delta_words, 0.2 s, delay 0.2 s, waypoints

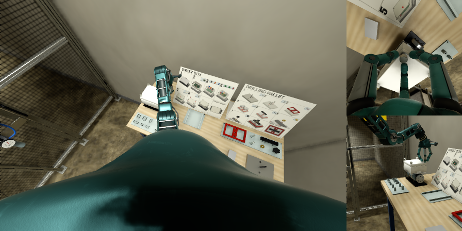R -44 674 547, 0 100 0, -27 0 -96, 29, tips 0 -23 152, 19 11 152, -19 11 152. Base. Camera 853, 0 89 45, 100 0 0

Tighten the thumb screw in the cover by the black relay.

R right 0 close 11t500507500i495497500m505497500 B500500500
